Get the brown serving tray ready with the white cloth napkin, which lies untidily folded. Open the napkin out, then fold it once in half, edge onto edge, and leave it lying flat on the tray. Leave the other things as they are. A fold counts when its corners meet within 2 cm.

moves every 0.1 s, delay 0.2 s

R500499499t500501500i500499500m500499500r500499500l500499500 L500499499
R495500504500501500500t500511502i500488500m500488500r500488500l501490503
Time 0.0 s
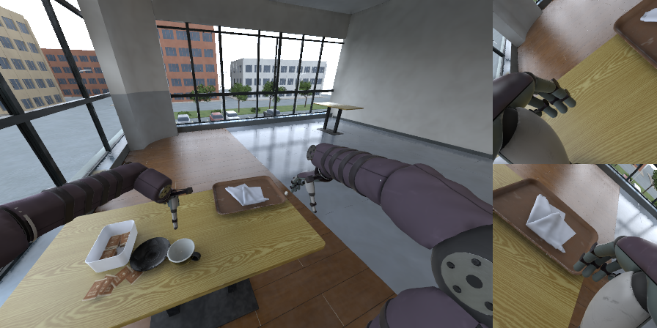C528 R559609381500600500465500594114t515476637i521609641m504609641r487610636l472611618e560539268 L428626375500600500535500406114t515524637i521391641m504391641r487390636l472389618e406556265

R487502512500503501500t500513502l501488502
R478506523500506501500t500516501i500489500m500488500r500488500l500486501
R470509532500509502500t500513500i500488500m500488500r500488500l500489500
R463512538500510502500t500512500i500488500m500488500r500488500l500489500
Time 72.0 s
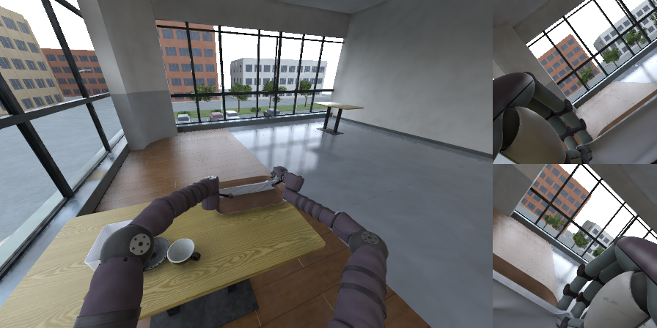C528 R544644467487583554481445581000t515529639i522542641m504539639r488542636l472544621e596616332 L458644442490580560514561422000t515467640i522455642m504459640r487458636l473455621e436585307

R512529467486497496500 L511528469484495497500
R510526471487497496500 L510526472486496497500
R509523475489498497500e500480494 L508523476489496497500
R506515483492499498500e499488497 L505515484493497498500
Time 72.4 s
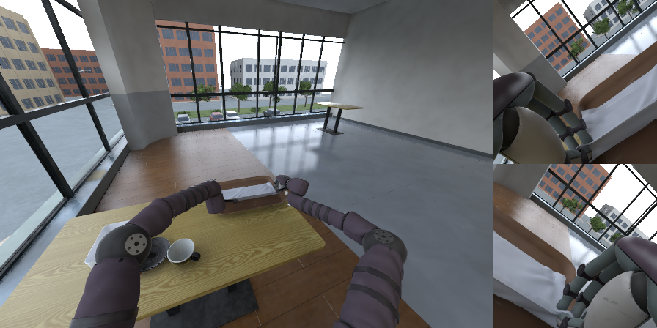C528 R549655456489591540477458588000t515529639i522542641m504539639r488542636l472544621e601607326 L462655431490590543520545413000t515467640i522455642m504459640r487458636l473455621e435584306

L502508491
R501502496 L500502496
hold
hold
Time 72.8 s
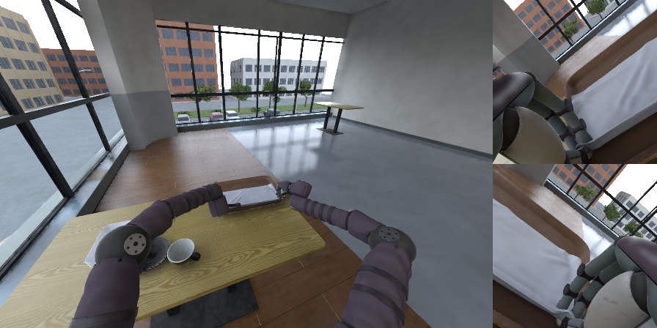C528 R551662449491595531474468591000t515529639i522542641m504539639r488542636l472544621e601603324 L464662424491594534525535410000t515467640i522455642m504459640r487458636l473455621e435584307

hold
Ri498493496m501500499r500501500l500501500 Lt502483494i497511495m500503498r500499500
Rt500506498i499501498m500507501r499507500l500507501 Lt501491496i499502496m500496499r500493500l500494500
Rt500499500i500512500m500516502r500512500l500512500 Lt500503499i500490499m500488500r500492499l500486500
Rt500494501i500515500m500516501r500516500l500515500 Lt500509500i500486500m500488500r500488500l500488500
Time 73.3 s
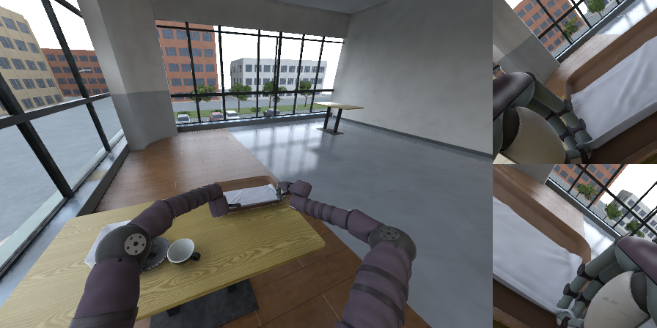C528 R551662449491595530474469591000t515529639i522542641m504539639r488542636l472545621e601602324 L465662424491594534525535410000t515467640i522455642m504458640r487458636l473455621e435584307

Ri500514500m500512500r501510500 Lt500512501i499488500m500487501r501490500
Ri499506500m500506500r500506500l500506500 Lt500511501i499495500r500491500l500494500
Lt500509500i500499499m500496500l500496500
Lt500508501
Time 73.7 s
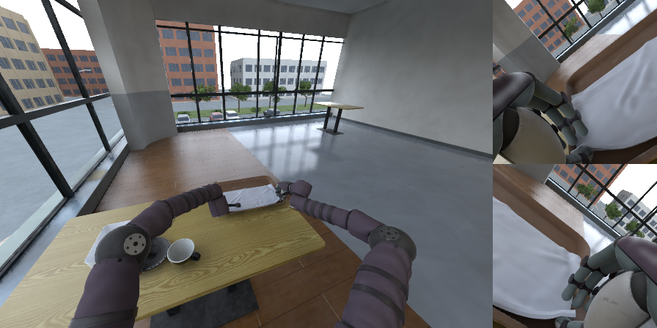C528 R551662449491595530474469591019t515525640i521559640m504558640r488559636l472561621e601602324 L464661424491594534525535410015t515471639i521440641m504442640r488443636l473441621e435584307

Lt499508501
hold
Lt499508501
hold
Lt499507502
Lt499507502
R500495497 L500498497
R501487494 L501491493
R501477492 L502481490
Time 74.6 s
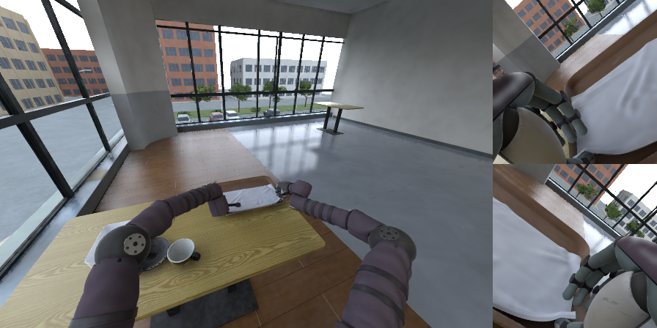C528 R551662449491595530474469591020t515524640i521559640m504559640r487560636l472563621e601602324 L464661424491594534525535410020t515475639i521440640m504440640r487440635l473438621e435584307

R502468491 L502469489
R501462492 L502462491t500498499
R501459493 L501459493t500495499
R500460495 L501461495t500495499
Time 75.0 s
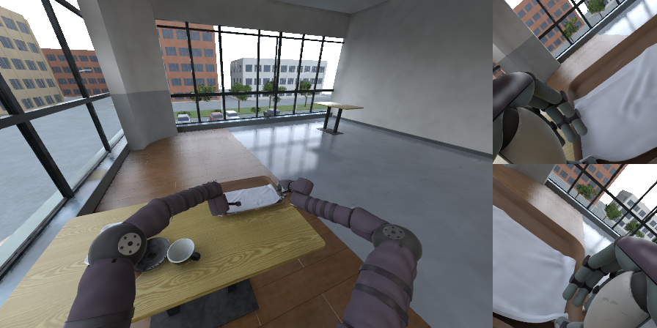C528 R552658448491595530474469591020t515524640i521559640m504559640r487560636l472563621e601597322 L465658422491594534525535410026t515482641i521440640m504440640r487440635l473438621e434580304

R499465497e494482495 L500465497
R499473498 L500473498t500498500
R499483498 L500484498
hold
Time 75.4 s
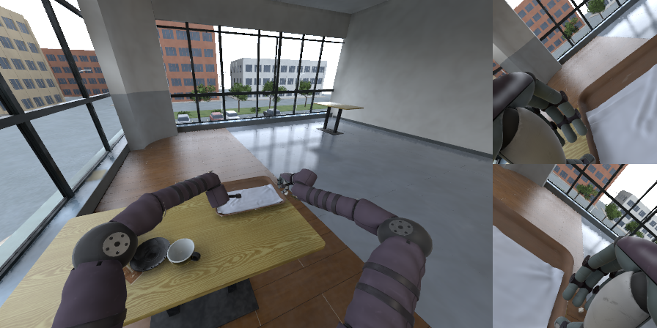C528 R552645446491595530474469591020t515524640i521559640m504559640r487560636l472563621e599588319 L465645420491594534525535410022t515477640i521440640m504440640r487440635l473438621e433575301

hold
L499498499
hold
R499499499t500503500i500497500m500497500r500497500l500497500 Lt500504500i500496500m500496500r500496500l500496500
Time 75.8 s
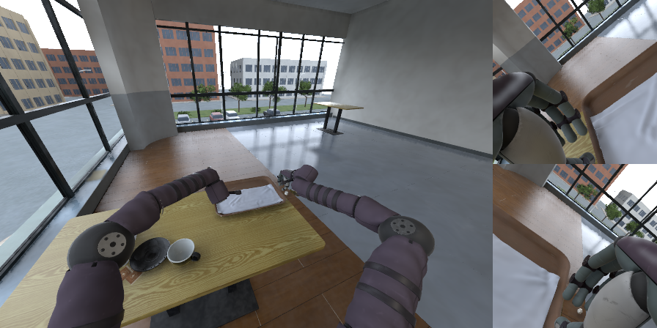C528 R552640446491595530474469591020t515524640i521559640m504559640r487560636l472563621e598587318 L465640420491594534525535410020t515476640i521440640m504440640r487440635l473438621e432574300

R491499503t500505499i500499500m500499500 L499498498499500500500t500516500i500484500m500485500r500484500l500489500
R481500508501500500500t500503500i501498500m500498500 L499497497498500499500t500527500i500477501m500479501r501479501l500479501
R468501515502500500500t500504499i500498499 L498495494497500499500t500524500i500477500m500477500r501484501l501483501
R458502519503501500500t500499500i500499500 L496493490497500499500r500486500l500486499
R450505523503502500500 L494490485496499499500l500490499
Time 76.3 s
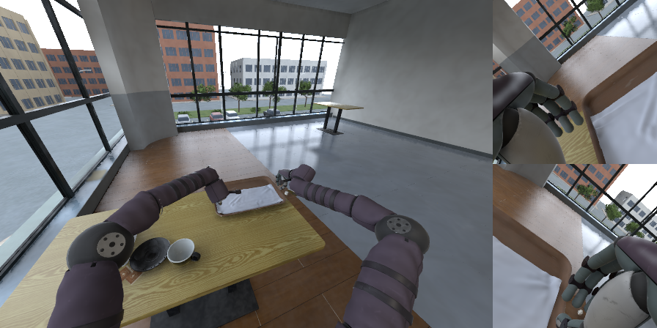C528 R549640447491595530474468591014t515528639i521557640m504557640r487557636l472560621e597587320 L465640420491594532525534409061t515497640i521420641m504421641r488421636l473420622e432574300

R446507525504502501500e474527535 L492488480495499499500
R444510526504502501500e471531536 L489487476494498498500
R444513525504502501500 L487486471493498498500
R444515525504502501500 L486484467493498498500
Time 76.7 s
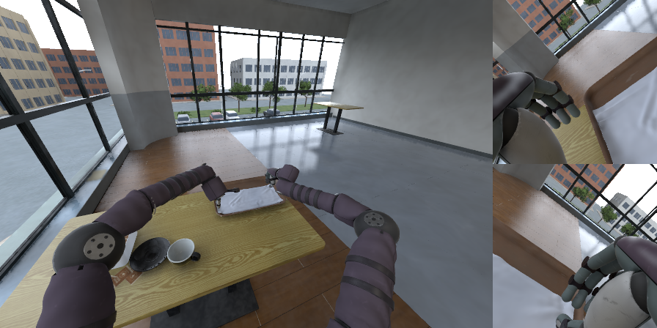C528 R533642455491594533476465591014t515527639i521557640m504557640r487557636l472560621e590592329 L464637415492596528526529408079t515505640i521411640m504411640r488410636l473408621e430572298

R445518524505502501500 L485483463492498498500
R448523523505503501500 L481483457492497497500
R451529521505503500500 L479482452491497497500
R457532518504503500500 L477482450492497497500
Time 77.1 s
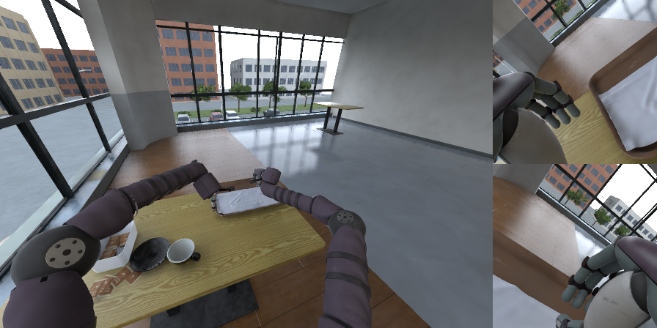C528 R515648464491592537478462590014t515527639i521557640m504557640r487557636l472560621e579602340 L459632404494598520529521407080t515506640i521411640m504411640r488410636l473408621e424567291

R464532514504502500500 L478483451492497498500
R473527510 L481486458494497498500
R480522507503501501500 L485489466495498499500
R488514504 L490493478
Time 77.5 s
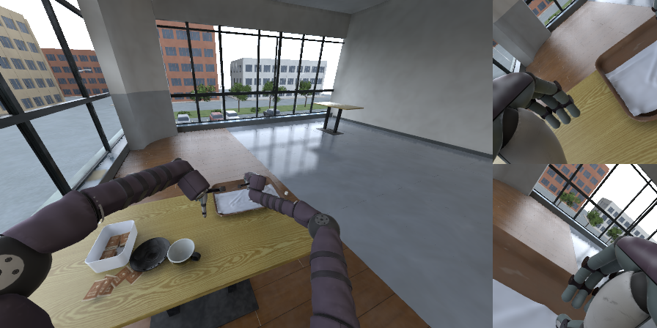C528 R501658470492591541481458589014t515527639i521557640m504557640r487557636l472560621e567614347 L453627388496599512533512406080t515506640i521411640m504411640r488410636l473408621e418559279

hold
hold
hold
hold
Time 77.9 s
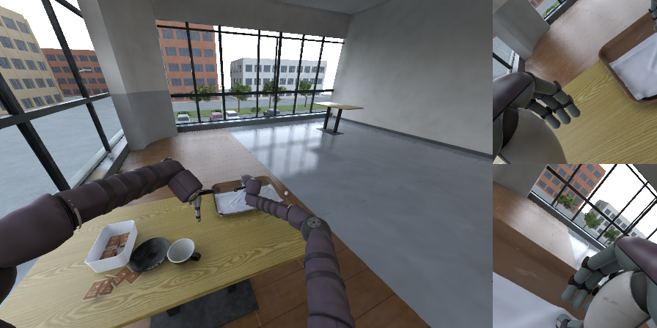C528 R497663472491590543482456588014t515527639i521557640m504557640r487557636l472560621e562620349 L450625381497600509534509407080t515506640i521411640m504411640r488410636l473408621e415556272

hold
R500499499
R500501499
R500502499
R500503499
R500503499
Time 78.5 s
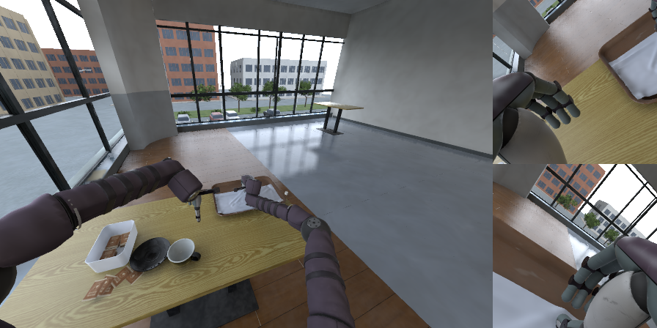C528 R497663472491590543482456588014t515527639i521557640m504557640r487557636l472560621e562620349 L450625381497600508534509407080t515506640i521411640m504411640r488410636l473408621e415556272

R500504499
Rt500499501
hold
hold
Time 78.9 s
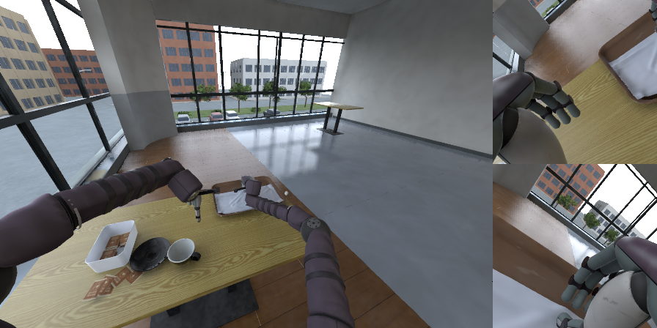C528 R497664472491590543482456588013t515529639i521557640m504557640r487557636l472560621e562621349 L450625381497600508534509407080t515506640i521411640m504411640r488410636l473408621e415556272

Rt499496501
Rt499495501
Rt499494502
R500502501
R498503506t499493502
R496503512
R495504516t499493501 L500499499
R494504517t500493501
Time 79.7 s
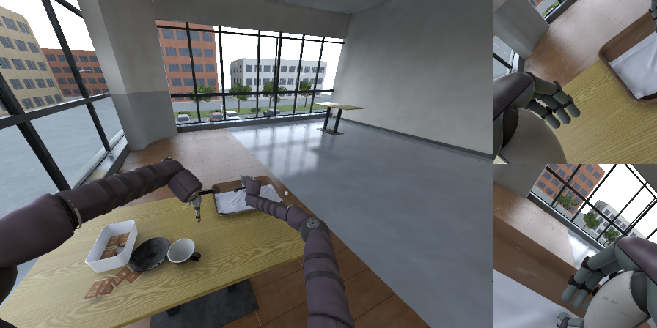C528 R497664473491590543482456588012t515529640i521557640m504557640r487557636l472560621e562621350 L449625381497600508534509407080t515506640i521411640m504411640r488410636l473408621e415556273

R494504517t500493501
R495504515
Rt500493501
R498504504
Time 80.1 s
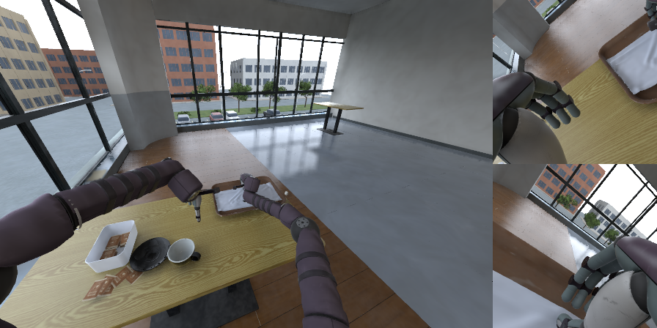C528 R495664479491590543482456588014t514528639i521557640m504557640r487557636l472560621e554622351 L450625381497600508534509407080t515506640i521411640m504411640r488410636l473408621e415556273

R499504501
Rt501494502
hold
R500498499t501489501i500505500m500504500r500505500l500505500
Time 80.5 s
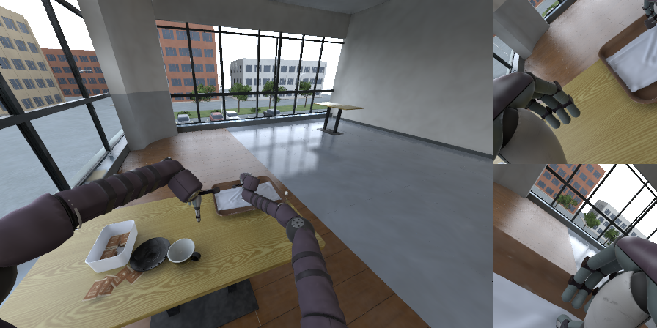C528 R495664481491590543482456588015t514527639i521557640m504557640r487557636l472560621e550622352 L450625381497600508534509407080t515506640i521411640m504411640r488410636l473408621e415556273

R500492499t501475500i500516500m500514500r500514500l500513500
R499483498t501459498i500525500m500522500r500527500l501522501
R501470494t501455495i500524500m500525500l501519501
R505459489498499500500t501466494i500516500m500517500r500514500l500514499
R516452481497499499500t500491498m500509500r500508500l499511499
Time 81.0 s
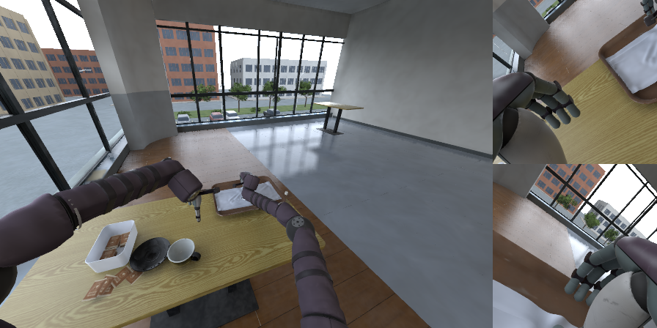C528 R495661481491590543482456588051t516507640i521573641m504571641r487574636l472574622e550621352 L450625381497600508534509407080t515506640i521411640m504411640r488410636l473408621e415556272

R526453472494498499500t499512503
R535461465492497498500t498517504e543461482
R540467462491496498500t499512502m500501500
R542472460490496498500
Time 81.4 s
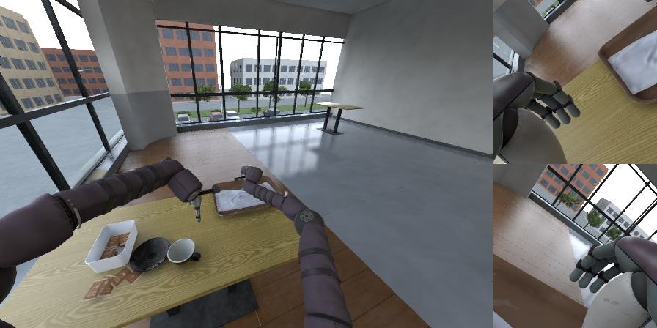C528 R499648476492591540481459589092t516482637i521589641m504589641r487590636l472592621e557609349 L450625380497600508534509407080t515506640i521411640m504411640r488410636l473408621e415556272

R543475459490496498500t500502500
R543477457491496498500e539468471
R543480456491496497500e537471469
R544481455492497497500e536473467
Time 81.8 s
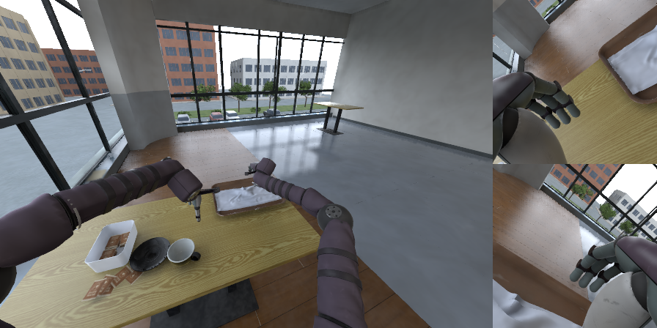C528 R511639465492594532477467591081t515494639i521589641m504590641r487591636l472593621e572597341 L450625381497600508534509407080t515506640i521411640m504411640r488410636l473408621e415556272

R543482455492497498500e533474466
R543483455492497498500e531476464
R543484455492497498500e528478463
R543486454493497498500e527480462
